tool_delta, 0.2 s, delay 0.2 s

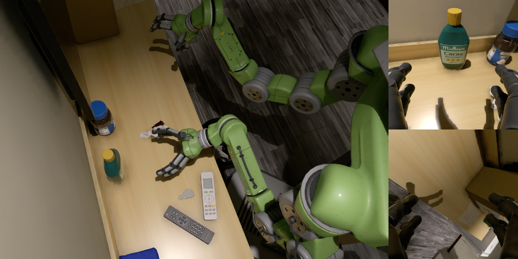R -29 896 775, -53 79 31, -78 -60 19, 104, tips 18 -60 146, 18 60 147, -18 61 147, -18 -60 147. L -39 977 353, -85 51 -13, -15 0 99, 125, tips 19 71 147, 18 -71 147, -18 -71 147, -18 71 147. Camera 1151, 7 91 41, 100 -7 0

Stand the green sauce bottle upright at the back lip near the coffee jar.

done
